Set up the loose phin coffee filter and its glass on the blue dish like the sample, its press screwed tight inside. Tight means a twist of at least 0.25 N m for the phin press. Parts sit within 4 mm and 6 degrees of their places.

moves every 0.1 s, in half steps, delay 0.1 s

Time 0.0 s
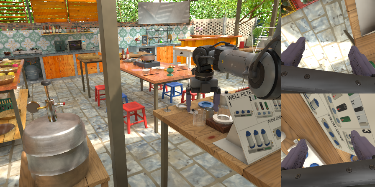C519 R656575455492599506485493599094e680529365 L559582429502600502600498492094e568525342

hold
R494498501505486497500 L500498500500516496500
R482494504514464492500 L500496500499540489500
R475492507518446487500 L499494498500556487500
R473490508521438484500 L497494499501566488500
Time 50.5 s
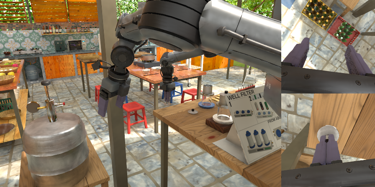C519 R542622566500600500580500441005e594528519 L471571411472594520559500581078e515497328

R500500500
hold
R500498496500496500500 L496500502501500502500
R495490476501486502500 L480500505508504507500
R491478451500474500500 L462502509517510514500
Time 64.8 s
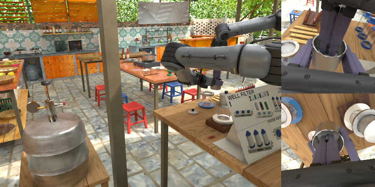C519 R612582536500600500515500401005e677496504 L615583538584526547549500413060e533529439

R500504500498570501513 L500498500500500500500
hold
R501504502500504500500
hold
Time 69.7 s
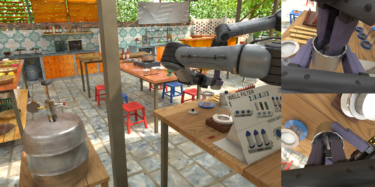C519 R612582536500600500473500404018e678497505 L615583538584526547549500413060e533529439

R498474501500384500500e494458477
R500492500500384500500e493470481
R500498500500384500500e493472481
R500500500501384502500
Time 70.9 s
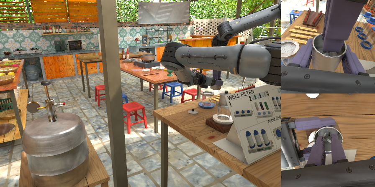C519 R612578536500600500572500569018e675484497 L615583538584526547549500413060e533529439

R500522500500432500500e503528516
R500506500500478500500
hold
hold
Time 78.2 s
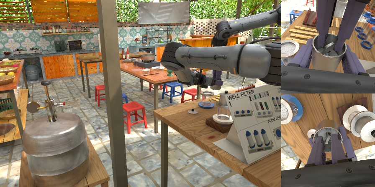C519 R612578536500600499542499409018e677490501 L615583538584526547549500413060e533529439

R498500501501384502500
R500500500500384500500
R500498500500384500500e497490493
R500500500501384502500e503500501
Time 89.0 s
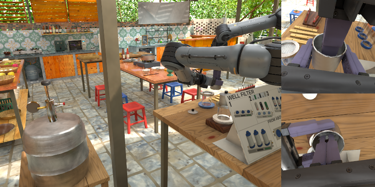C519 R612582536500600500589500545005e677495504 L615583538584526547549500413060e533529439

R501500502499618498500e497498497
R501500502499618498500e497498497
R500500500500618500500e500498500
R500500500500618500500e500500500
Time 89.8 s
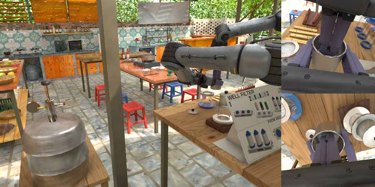C519 R612582536500600500525500403005e677497505 L615583538584526547549500413060e533529439

R502500499500568500513
R502500499
hold
R500500500500500500500
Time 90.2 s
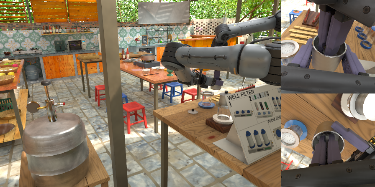C519 R612583536500600500473500404014e678497505 L615583538584526547549500413060e533529439

hold
R500496500500492500500
R498482501500450500500
R498468501500406500500
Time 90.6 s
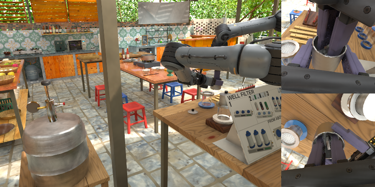C519 R612582536500600500475500403018e678497505 L615583538584526547549500413060e533529439

R500476500500386500500e492458477
R500492500500382500500e493464479
R499500498500384500500e493470481
R499500498500384500500
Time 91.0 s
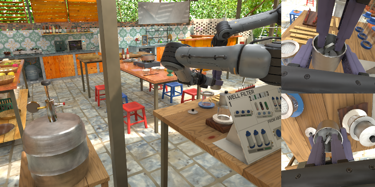C519 R612578536500600500552500415018e676489501 L615583538584526547549500413060e533529439

R500498500500384500500
R501500502501384502500e498484490
R500500500501384502500e501494497
R500500500500382500500e502500499
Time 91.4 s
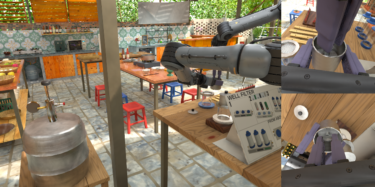C519 R612578536500600500599500487018e675484497 L615583538584526547549500413060e533529439

R500500500500382500500e500502500
R500502500500384500500e501502502
R500516500500384500500e504518514
R500530500498392501482e506536523
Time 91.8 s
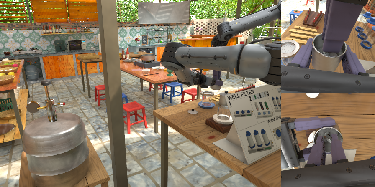C519 R612578536500600500572500570018e675484497 L615583538584526547549500413060e533529439

R500524500498432501500e506528517
hold
R500500500
hold
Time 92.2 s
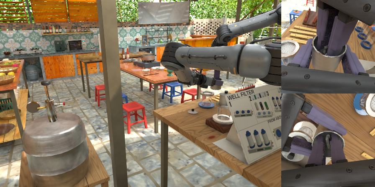C519 R612582536500600499527501596009e676489501 L615583538584526547549500413060e533529439

hold
R500500500500508500500
R500502500500550500500
R500502500500594500500
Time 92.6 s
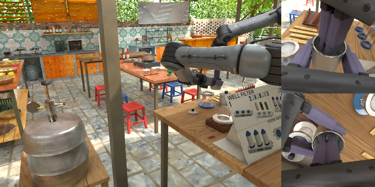C519 R612582536500600499530501595005e676489501 L615583538584526547549500413060e533529439

R500502500500612500500
R500502500499616498500
R500502500499616498500e502524510
R500502500500616500500e503510505
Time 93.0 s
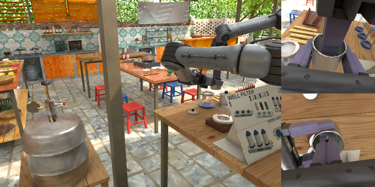C519 R612582536500600500589500546005e677495504 L615583538584526547549500413060e533529439

R500502500500618500500e500500500
R500502500499618498500e502500499
R500502500499616498500e498504501
R500502500500616500500e500498500
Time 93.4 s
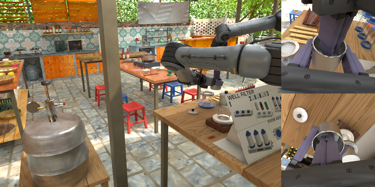C519 R612583536500600500591500459005e678497505 L615583538584526547549500413060e533529439

R502502499500618500500e498500501
R502502499499616498500e498504501
R500502500499606498500e497498497
R500502500500592500500e497494497
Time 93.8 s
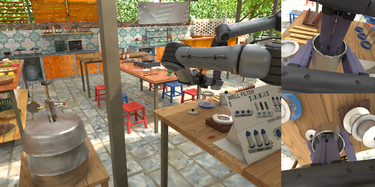C519 R612583536500600500525500403005e678497505 L615583538584526547549500413060e533529439

R500502500500572500500e499496498
R500502500500554500500
R500500500500530500500
R500502500500512500500
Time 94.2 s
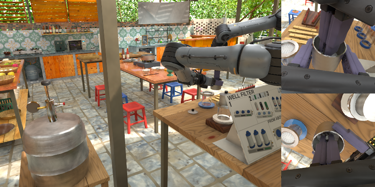C519 R612583536500600500471500404005e678496504 L615583537585526546548500412060e533529439

hold
hold
R500502500500506500500
R500502500500510500500
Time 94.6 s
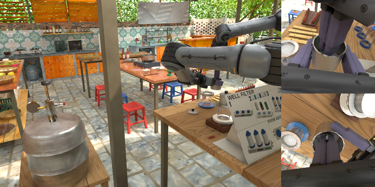C519 R612583536500600500467500406005e678496505 L615583537585526546548500412060e533529439

hold
hold
R500502500500508500500
R500502500500512500500
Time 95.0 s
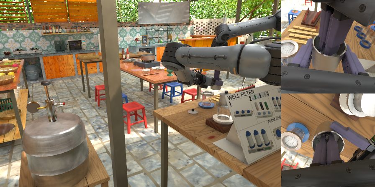C519 R612583536500600500464500407005e678497505 L615583537585526546547500412060e533529439

hold
hold
R500502500500506500514
R500502500500504500512
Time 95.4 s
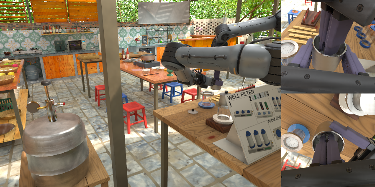C519 R612583536500600500461500408005e678497505 L615583537585526546547500412060e533529439

hold
hold
hold
hold
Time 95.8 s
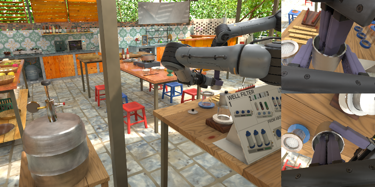C519 R612583536500600500460500408014e678497505 L615583538585526547548500412060e533529439

R498496501500494500500
R498480501500452500500
R500466500500406500500e495458480
R500476500500386500500e494458478
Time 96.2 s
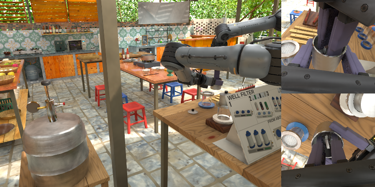C519 R612581536500600500474500403017e677495504 L615583538584526547549500413060e533529439

R500492500500384500500e493468481
R500500500500384500500e492472482
R500500500500384500500
R500500500500384500500
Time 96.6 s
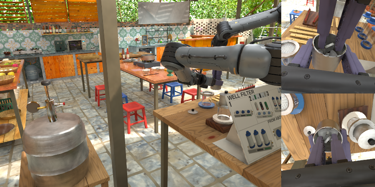C519 R612578536500600500558500419017e676487500 L615583538584526547549500413060e533529439

R500498500500384500500e498488490
R500500500500382500500e501496497
R500500500498382501500e503500501
R500500500498384501500e503500501
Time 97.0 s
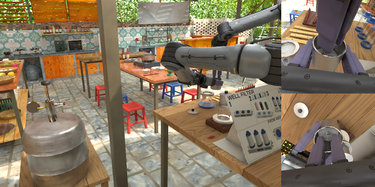C519 R612578536500600500600500495017e675484497 L615583538584526547549500413060e533529439

R500504500501384502500e503504503
R500518500501382502500e505522515
R500530500500392500482e505538524
R500522500500434500500e504528518
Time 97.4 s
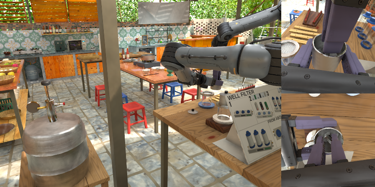C519 R612580536500600500566500575017e675486499 L615583538584526547549500413060e533529439

R501508502500476500500e503512507
R500500500
hold
hold
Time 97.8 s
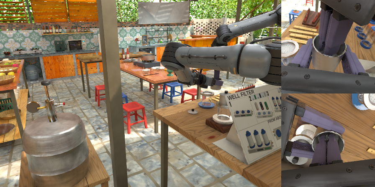C519 R612583536500600500540500592006e676490501 L615583537585526546548500412060e533529439

hold
hold
R500500500500504500515
R500500500500504500512
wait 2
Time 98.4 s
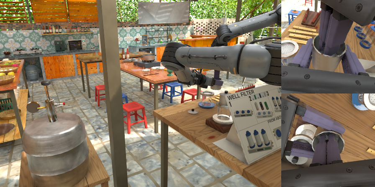C519 R612582536500600500540500592006e676490501 L615583537585526546547500412060e533529439

hold
hold
R500492500
R500480500
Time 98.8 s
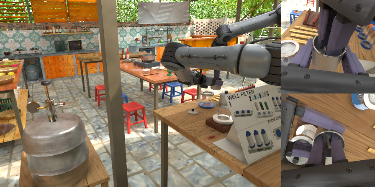C519 R612582536500600500541500591018e676490501 L615583538584526547549500413060e533529439

R500462500 L493504508500494500500
R502444499501502502500 L481512522500484500500
R507446497504508505524 L469522538500474500500
R518470492507516510500 L460530551500464500500
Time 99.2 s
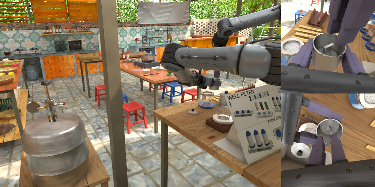C519 R612573536499600501542500591018e677486499 L612585541580526554556500417060e533530439

R528492485511526515500 L453534557500456500500e507520506
R534500482515532517500 L450534558500454500500e510524508
R537502481516534521500 L450534558500456500500
R539502480517536523500 L449534556501456502500
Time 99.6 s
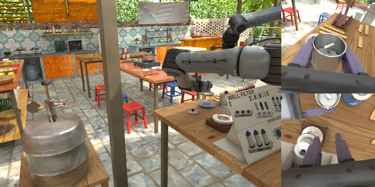C519 R619571533489599512560498580039e693483502 L601592554559526576579500439060e534535440

R536502482514534520500 L454530549500460500500
R526502486512526517500 L463526539500468500500
R516500491507516510500 L474516525500480500500
R506500495503508505500 L489504509500490500500
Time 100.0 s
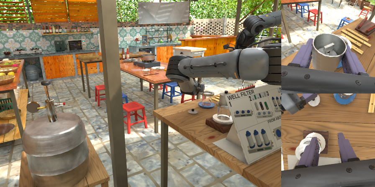C519 R626571529479594526577500564042e710484504 L592598563537526589592500462060e538541442

hold
hold
hold
L522502519
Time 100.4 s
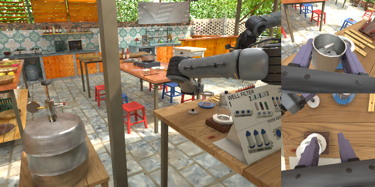C519 R626571528478594526578501562042e712485504 L592598564535526590593500464060e538542442

L545504536
L558504546
L558502546
L557506542
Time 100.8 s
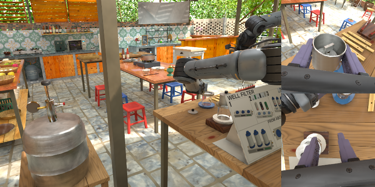C519 R626571529478594526578501562042e712485504 L601599572535526590593500464060e546545448

L554508541
L548506537
L541508532
L530508522
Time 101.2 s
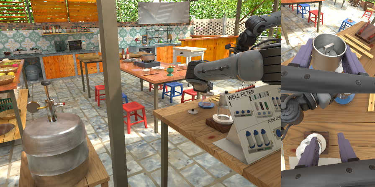C519 R626571529478594526578501563042e712485504 L613601581535526590593500464060e560549454

L519508513
L508512507
L502514504
L500514500
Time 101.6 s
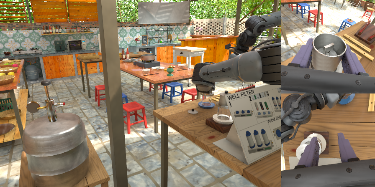C519 R626571529478594526578501563042e712485504 L616603584535526590593500464060e568552457

L499514498
L500512500
L500510500
L500506500
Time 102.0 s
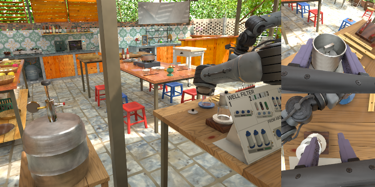C519 R626571528478594526578501563042e712485504 L616606583535526590593500464060e570554456

hold
hold
L500502500500500500520
hold
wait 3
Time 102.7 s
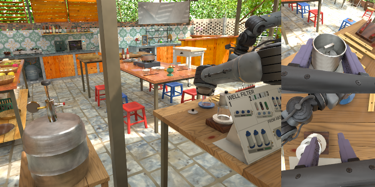C519 R626571529478594526578501563042e712485504 L616606583535526590593500464062e570555456

hold
hold
hold
L497490495
L493474485
